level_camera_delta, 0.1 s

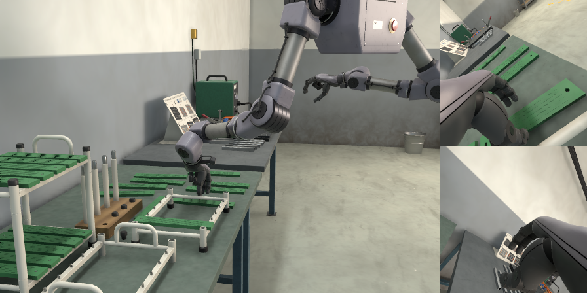R 396 206 1994, -49 78 39, -67 -63 40, 43, tips 15 18 124, 23 76 125, 5 76 125, -11 40 66, -27 38 59. L -64 514 1574, 0 100 1, -25 1 -97, 50, tips 15 -14 124, 23 -79 125, 5 -79 126, -11 -40 66, -27 -38 59. Base. Camera 556, 0 21 98, 100 0 0

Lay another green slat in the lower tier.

R500500500500500500501t500500500i500501500m500500500r500500500l500500501 L501516500500500500501t500500500i500500500m500500500r500500500l500500500 B500500500
